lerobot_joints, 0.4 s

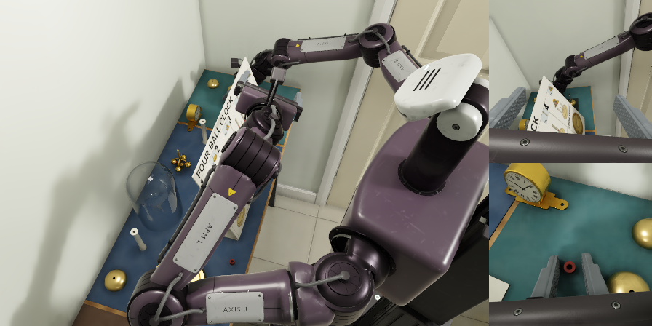R joints 88 44 -115 63 -23 23 -101, 707 -252 16, 47 48 -74, 71 -70 0, 28. L joints 87 43 -42 132 -64 -3 -77, 401 -46 423, 42 -83 -36, -90 -34 -27, 110. Torso joints 680. Base. Camera 84 476 1017, 34 -45 -82, -80 -60 0
{"right_j1.pos": 87.9, "right_j2.pos": 43.8, "right_j3.pos": -115.0, "right_j4.pos": 63.2, "right_j5.pos": -23.3, "right_j6.pos": 23.0, "right_j7.pos": -100.6, "right_grip.pos": 25, "left_j1.pos": 86.7, "left_j2.pos": 43.3, "left_j3.pos": -41.6, "left_j4.pos": 132.4, "left_j5.pos": -64.4, "left_j6.pos": -3.1, "left_j7.pos": -76.6, "left_grip.pos": 100, "t1.pos": 679.7, "forward.pos": 0.0, "left.pos": 0.0, "turn_left.pos": 0.0}

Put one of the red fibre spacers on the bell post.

{"right_j1.pos": 87.9, "right_j2.pos": 43.8, "right_j3.pos": -115.0, "right_j4.pos": 63.2, "right_j5.pos": -23.3, "right_j6.pos": 23.1, "right_j7.pos": -100.6, "right_grip.pos": 6, "left_j1.pos": 86.7, "left_j2.pos": 43.3, "left_j3.pos": -41.6, "left_j4.pos": 132.4, "left_j5.pos": -64.4, "left_j6.pos": -3.1, "left_j7.pos": -76.6, "left_grip.pos": 100, "t1.pos": 679.7, "forward.pos": 0.0, "left.pos": -0.1, "turn_left.pos": 0.0}
